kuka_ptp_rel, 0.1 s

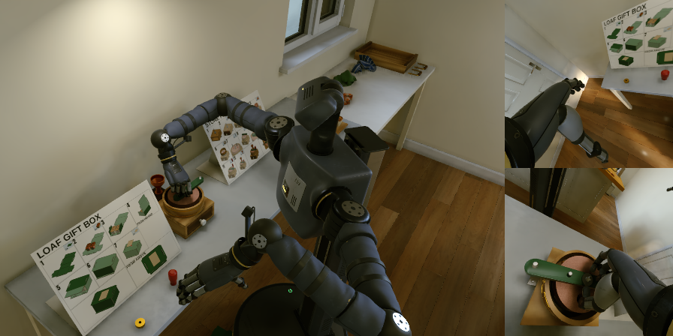R joints 73 72 -81 102 119 -80 -85, 413 -308 935, -1 -3 -100, -34 94 -2, 20, tips 17 22 107, 17 70 108, 6 44 67, -10 41 59, -22 41 53. L joints 99 76 -72 126 83 -82 41, 455 284 1138, 0 0 -100, -98 18 0, 96, tips 15 28 114, 21 -121 114, 4 -122 115, -13 -122 112, -29 -118 91. Torso joints 699. Base. Camera 614 837 1954, -31 -73 -61, -94 34 7

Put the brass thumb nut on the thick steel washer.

R: GRIP(23.6)
R: SET_middle({middle_x 0.0, middle_y -0.4, middle_z 1.2})
R: SET_ring({ring_x -0.5, ring_y 0.9, ring_z 1.7})
